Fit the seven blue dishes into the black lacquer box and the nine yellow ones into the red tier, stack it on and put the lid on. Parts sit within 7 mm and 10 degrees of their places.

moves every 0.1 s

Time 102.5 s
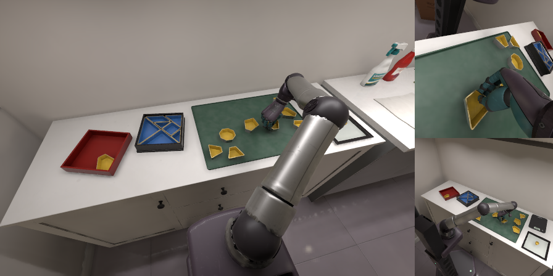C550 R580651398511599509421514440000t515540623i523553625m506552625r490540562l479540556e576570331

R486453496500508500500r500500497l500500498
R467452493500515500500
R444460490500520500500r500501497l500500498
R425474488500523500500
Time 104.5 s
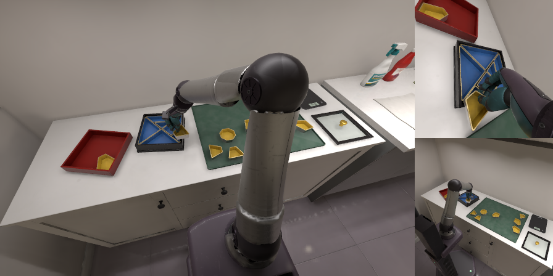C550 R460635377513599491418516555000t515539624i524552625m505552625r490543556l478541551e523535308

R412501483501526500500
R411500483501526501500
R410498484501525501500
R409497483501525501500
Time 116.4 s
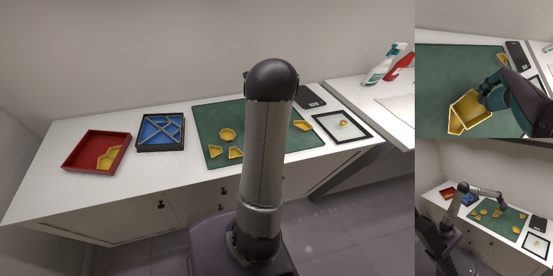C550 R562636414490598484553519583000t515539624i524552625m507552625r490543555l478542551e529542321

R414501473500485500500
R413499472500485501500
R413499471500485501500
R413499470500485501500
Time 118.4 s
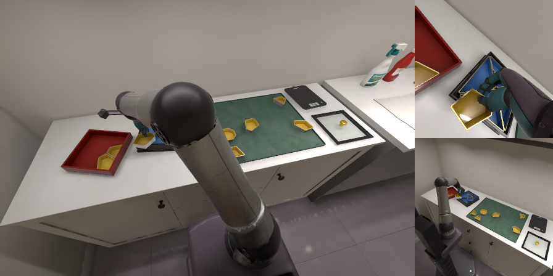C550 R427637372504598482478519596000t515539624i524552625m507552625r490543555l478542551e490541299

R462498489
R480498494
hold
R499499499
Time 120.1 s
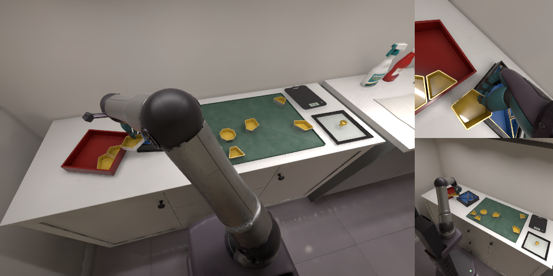C550 R417637369505598482472518594000t515539624i524552625m507552625r490543555l478542551e486544299

B500514500
B500526500
R499500498500499499500 B500538500
B500547500
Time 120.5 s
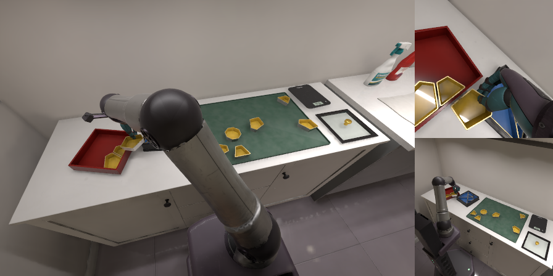C550 R417637369505598482472518594000t515539624i524552625m507552625r490543555l478542551e485544299

R500499499 B500554501
R501499500500500500500 B499559501
Ri497491496m498490494 B499561500
B500560500
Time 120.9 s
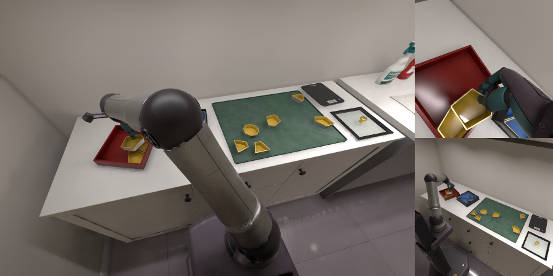C550 R417637369505598482472518594000t515539624i524552625m507552625r490543555l478542551e486544299

R502498499 B500556500
B500550500
R502498499 B500541500
B500531501
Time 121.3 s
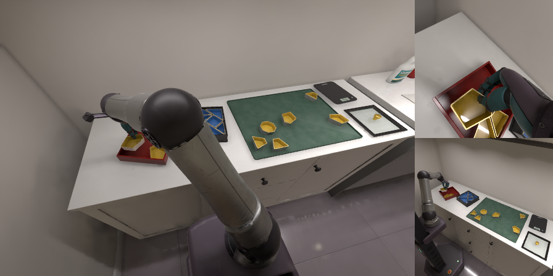C550 R418637369505598482472518594000t515539624i523552625m507551625r490543555l478542551e487544300

B500519500
hold
hold
hold
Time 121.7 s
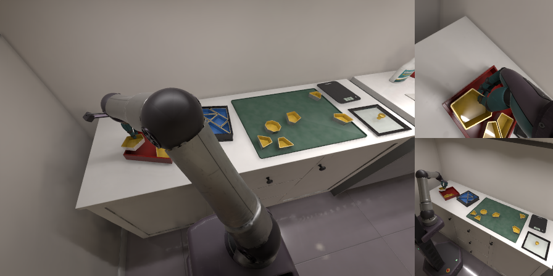C550 R418637369505598482472519594000t515539624i523552625m507551625r490543555l478542551e487544299

hold
hold
hold
hold
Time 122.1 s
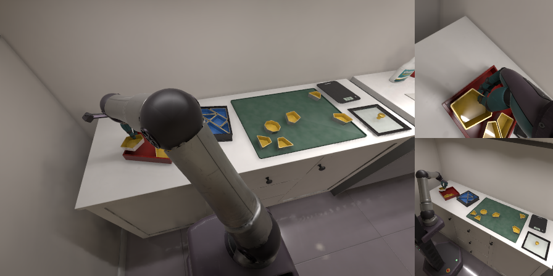C550 R417637369505598482472518594000t515539624i523552625m507551625r490543555l478542551e486544299

R502500499
R502508499500498503500
R503517498499496505500
R503523499499496505500
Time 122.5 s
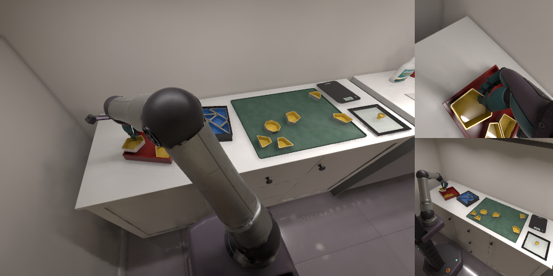C550 R417640369503598482469518593000t515539624i523552625m507551625r490543555l478542551e487544300

R503525499
R502523500
R502521499500499501500
R501518500
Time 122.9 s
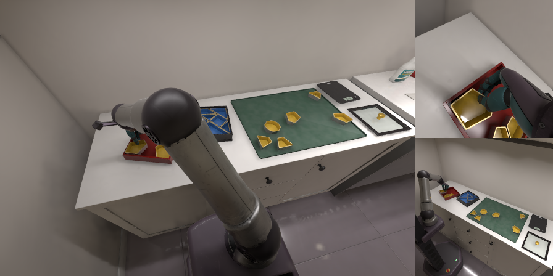C550 R418648369501598481467518593000t515539624i523552625m507551625r490543555l478542551e485546302

R501514500
R500509500
hold
hold
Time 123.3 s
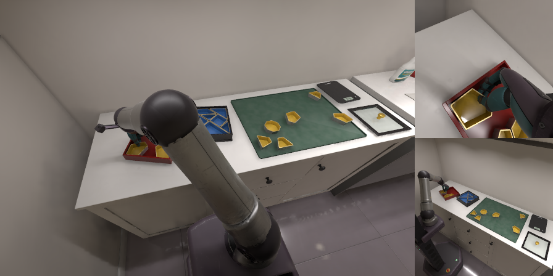C550 R417651369501598482467518593000t515539624i523552625m507551625r490543555l478542551e484547303

hold
hold
Rt501511496i499496498m499495497
Rt500501500i500499500m500499500
Rt500498500i500502500m500502500
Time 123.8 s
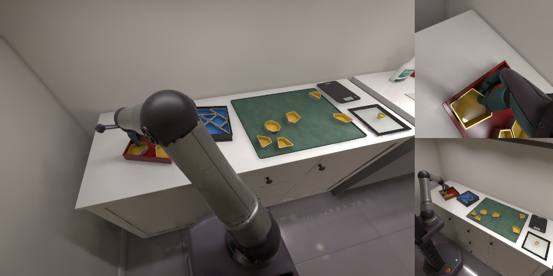C550 R417651369501598482467518593000t515538624i524553625m507552625r490543555l478542551e484547303

Rt500496500i500504500m500504500
Rt500494500i501509501m500509500r500499502l500499501
Rt500493500i500508500m500509500r500496504l501497503
Rt500497500i500505500m500506500r500499505l501498505
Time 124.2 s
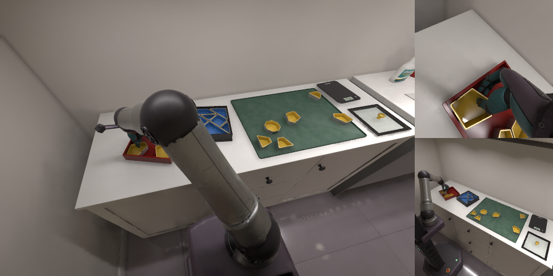C550 R417651369501598482467518593015t515531624i524561626m507561625r490541558l478540553e484547303

Rr500499504
R502492499r500500506l500500502
R502479498500501500500t500501500l500501503
R512467499501503500500r500499504
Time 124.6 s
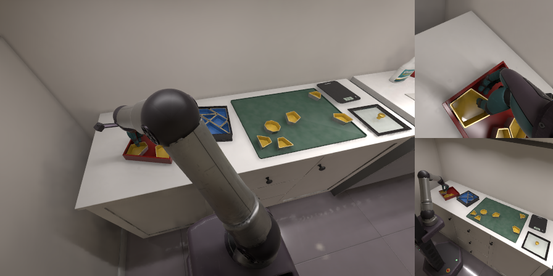C550 R418648369501598482467518593015t515532624i524562625m507562625r490540564l478540557e485546303

R529460501501505500500r500500502l500500503
R551465502501506500500
R571476503501508499500
R583488503500508499500
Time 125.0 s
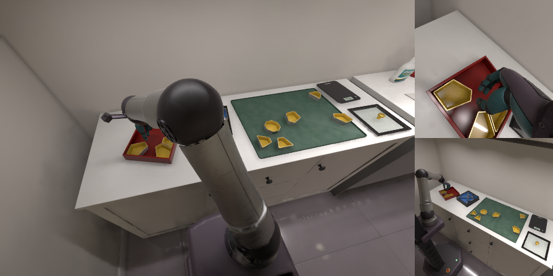C550 R433638370500599483474516595015t515532624i524562625m507562625r490540566l478539559e494539298

R587496504500509499500l501500501
R589500504500509499500
R590501504501509499500
R591501503501509499500
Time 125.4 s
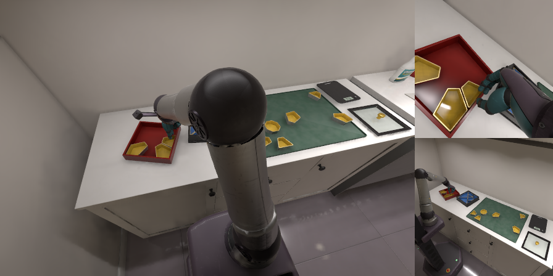C550 R461638372499599483483516597015t515532624i524562625m507562625r490540566l479539560e507532293

R591501504501509499500
R591501505500509499500
R593501507500508499500
R594501507500508499500
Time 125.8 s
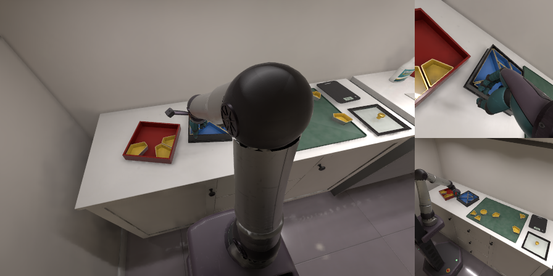C550 R489638374498599484493516598015t515532624i524562625m507562625r490540566l479539560e517529290

R594501505501509499500
R593500505501509499500
R592499506501509499500
R591499507501509499500
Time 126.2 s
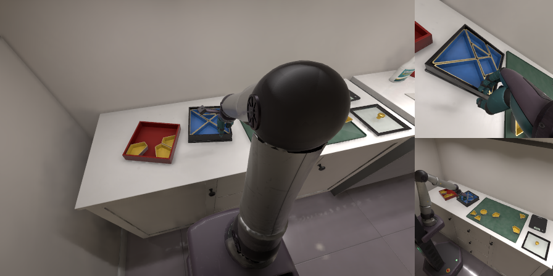C550 R518638377497599485503515599015t515532624i524562625m507562625r490540566l479539560e525528288

R591501507501509499500
R590504506501509499500
R589506506500509498500
R584508506500508498500
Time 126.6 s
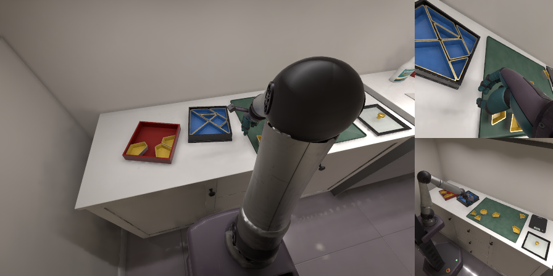C550 R546640380497599486513515598015t515532624i524562625m507562625r490540566l479539560e530529292

R577508505500507499500
R565507504501506499500
R550506503501505499500
R533504502
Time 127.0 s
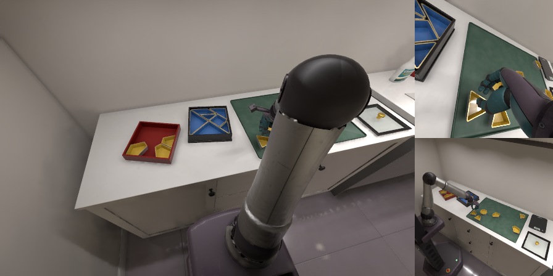C550 R566642382497599486519514597015t515532624i524562625m507562625r490540566l479539560e537531298

R518502501
R508501499
hold
hold
hold
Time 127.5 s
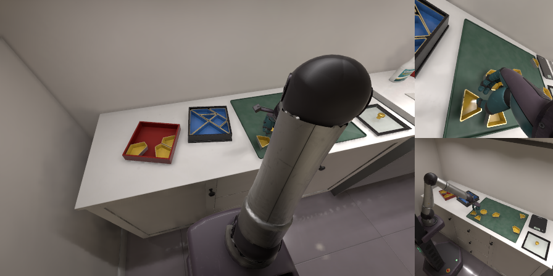C550 R569643382497599486520514597015t515532624i524562625m507562625r490540566l479539560e539532300

hold
hold
hold
R499499499
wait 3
R499507499
R499515500
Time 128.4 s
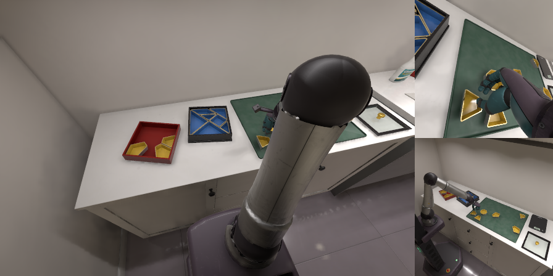C550 R569643382497599486520514597015t515532624i524562625m507562625r490540566l479539560e539532300

R499521500
R499522501
R499520500
R500518499
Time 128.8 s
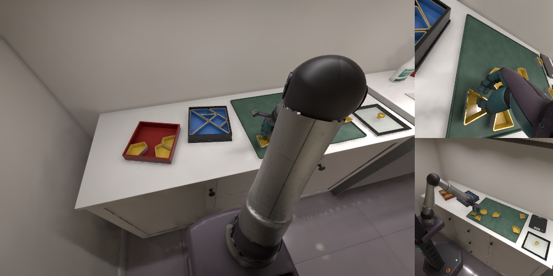C550 R569650382497599486520514597015t515532624i524562625m507562625r490540566l479539560e541533304

R500512499500500500500
hold
hold
hold
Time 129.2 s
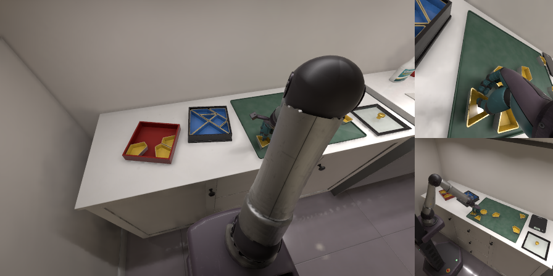C550 R569653382497599486520514597015t515532624i524562625m507562625r490540566l479539560e543534306

hold
Rt500504500i500495500m499496500
hold
Ri500494500m500496501
Rt500504500i500494499m500496500
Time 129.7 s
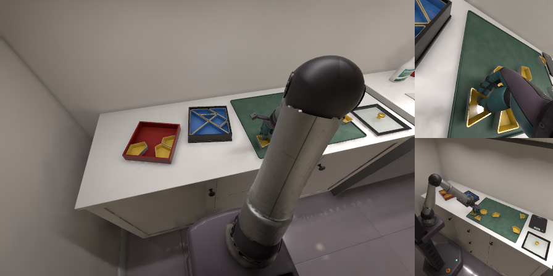C550 R569653382497599486520514597006t515536624i524556626m506558625r490540566l479539560e543534306

Ri500494500m500496500
Rt500504500i500495500m500495500
Rt499500500i499500500m500495500
Rt500503499i499497499m500499500
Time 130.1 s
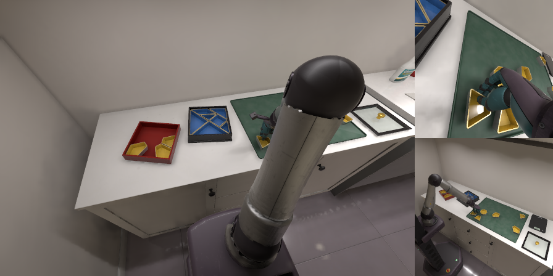C550 R569653382497599486520514597001t515537625i524553626m506553626r490540566l479539560e543534306

Rt501512495i498493497m499497497r500500498l500500498
Rt502521492i498489496m499494495r500500497
R500494499t502522491i497489496m499491495l500500497
R500484499i497489495r500500497
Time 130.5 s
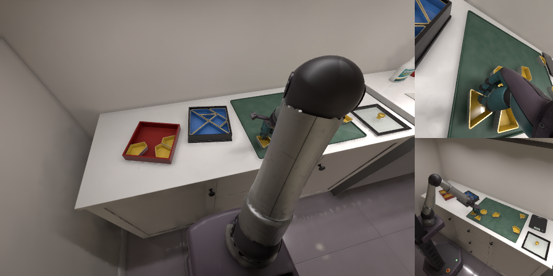C550 R569652382497599486520514597000t515540624i524552626m506553624r490540563l479540557e543534306

R497470499500501500500r500500497l501501498
R491456499l501501498
R474453500500502500500r500500497l501501498
R453459501500503500500
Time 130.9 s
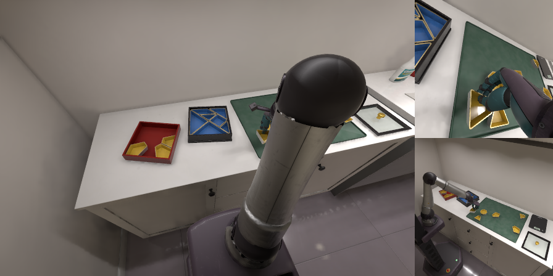C550 R564640382497599486521514597000t515540624i524551625m505553625r490540560l479541555e537531299

R433473501500504500500r500500497l500500498
R421485502500505500500
R416493501500505500500t503521491r500501498l500500498
R415496500500505500500
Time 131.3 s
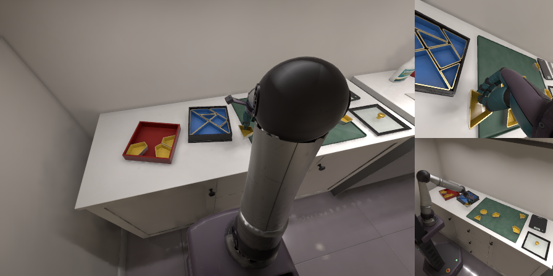C550 R540635383496599486526514596000t515540624i524551625m505553625r491541558l479541552e527529292

R415497498500504500500
R415497498500504501500r499501499l500501499
R415499498500504501500
R415501498500505501500
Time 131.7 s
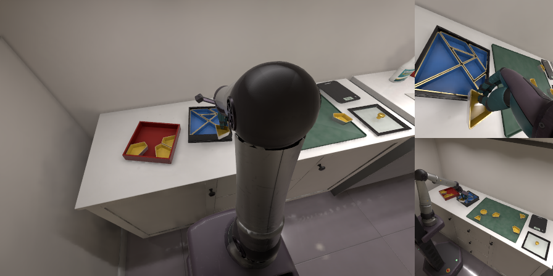C550 R513634383495599486530514594000t515540624i524551625m505553625r490542557l478542552e519529290

R415503498500505500500r500501499
R415504499500505500500
R416503500500505500500
R417502501500505501500
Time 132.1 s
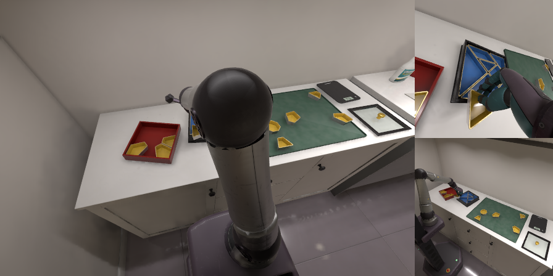C550 R486636382495599487535514592000t515540624i524551625m505553625r490542556l478542551e508532292

R417500501500504501500
R417498500500504501500
R416498499500504501500
R417499499500504500500
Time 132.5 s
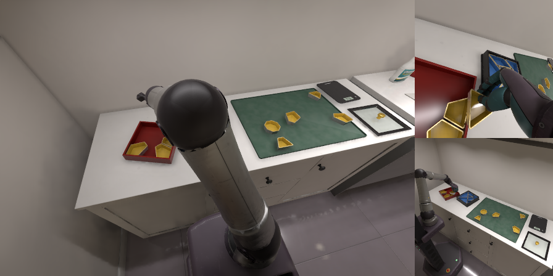C550 R459635383494599487540514591000t515540624i524551625m505553625r490542556l478542551e495537295

R418501499500504500500
R420503498500504500500
R424503498500504501500
R431502498500504501500
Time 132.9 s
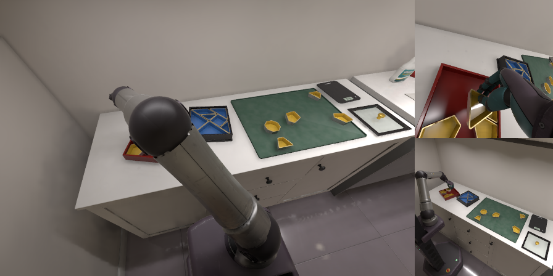C550 R434636382494599487544514589000t515540624i524551625m505553625r490542556l478542551e481547298

R443500499
R456498499500502501500
R471498499500502501500
hold
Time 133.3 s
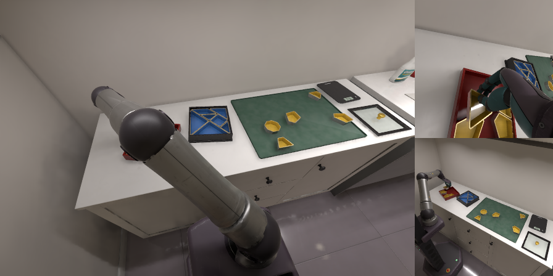C550 R420636382493599487546515587000t515540624i524551625m505553625r490542556l478542551e473555301

hold
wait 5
R502498500
hold
hold
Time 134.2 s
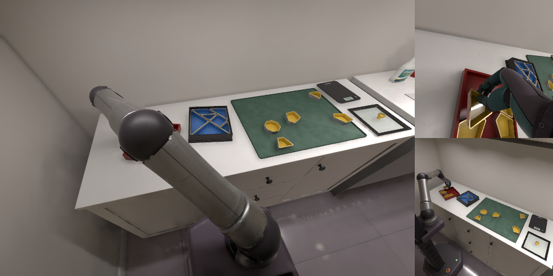C550 R419636382493599487547515587000t515540624i524551625m505553625r490542556l478542551e472556301

R502508500501504499500
R502518501501508499500
R501526500500509499500
R501528500
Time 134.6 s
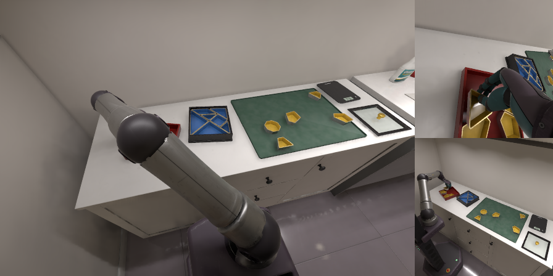C550 R419642383493599488553514584000t515540624i524551625m505553625r490542556l478542551e470559302

R502526500
R503523500
R502518499
R502513499
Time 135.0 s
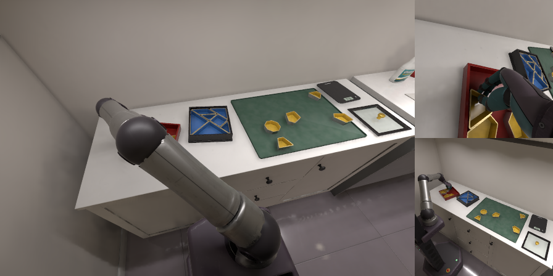C550 R420649383493599488554514583000t515540624i524551625m505553625r490542556l478542551e468563303

R502508499
R502504499
hold
hold
hold
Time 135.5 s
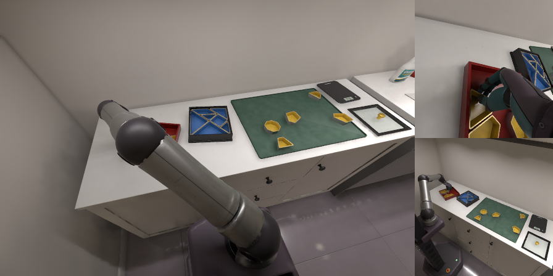C550 R420651383493599488554514583000t515540624i524551625m505553625r490542556l478542551e467563303

Rt502511497i498494498m500495498
Rt500501500i500499500m500499500
Rt500498500i500502500m500502500
Rt500496500i500505500m500504500
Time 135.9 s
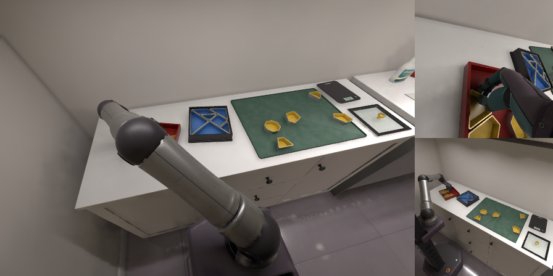C550 R420651383493599488554514583001t515537624i524553626m506555625r490542556l478542551e467563303

Rt500494500i501512501m500507500r500499502l500499501
Rt500494500i500509500r500497503l500498504
Rt500497500i500505500r500498506l500499503
Ri499500499m501501500l501499505
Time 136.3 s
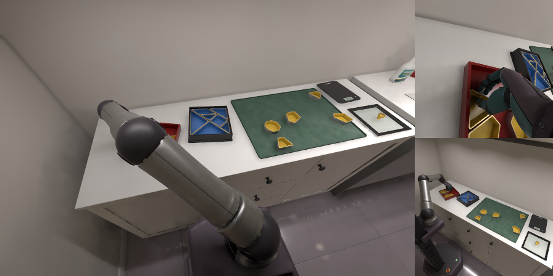C550 R420651383493599488554514583015t515532624i524562626m506561625r490540560l478540554e467563303

R502492499501500500500r500500503
R502479499r500500502l501499504
R513466500501501499500r500500502
R531458502502501499500r500500502l500500502
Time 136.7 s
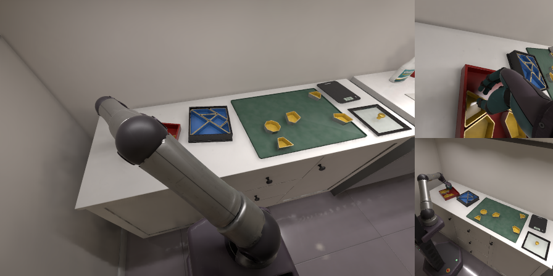C550 R422645383493599489554513583014t515532624i524561625m507561625r490540564l479539559e469561302

R551463503503501498500r500500502l500500501
R567475504504502498500r500500502
R577487505504502498500
R583494507504502497500
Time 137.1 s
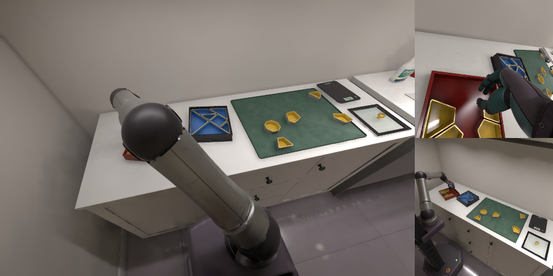C550 R442637385495600493556509582014t515532624i524561625m507561625r490540566l479539559e477550298

R587497508504502497500
R589498507503501497500
R590499506503501497500
R592499505504502497500
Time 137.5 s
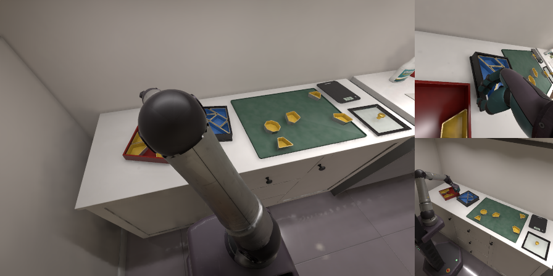C550 R469637388498600497557504582014t515532624i524561625m507561625r490540566l479539559e487541295

R592501505504502497500
R592503505504502497500
R590504505504502497500
R588502506504502497500
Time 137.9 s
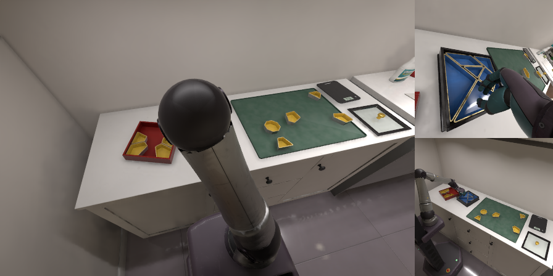C550 R498637391501600501559498581014t515532624i524561625m507561625r490540566l479539559e496537294

R587500508504502497500
R588499510504502497500
R589499510504502497500
R591499510504501497500
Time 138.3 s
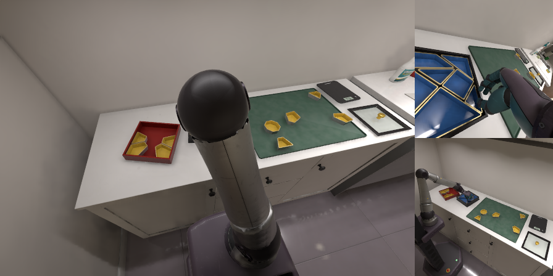C550 R526638395504600505561493579014t515532624i524561625m507561625r490540566l479539559e502535297

R590499508503501497500
R589499506503502497500
R588499505503502498500
R588500504503502498500
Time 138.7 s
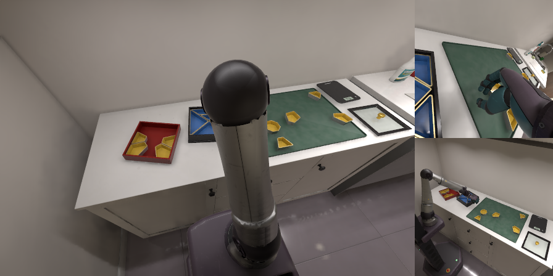C550 R553638397506599508562490578014t515532624i524561625m507561625r490540566l479539559e510535303

R588501504503502498500
R588500505503502498500
R588500506503502498500
R589501507503502498500
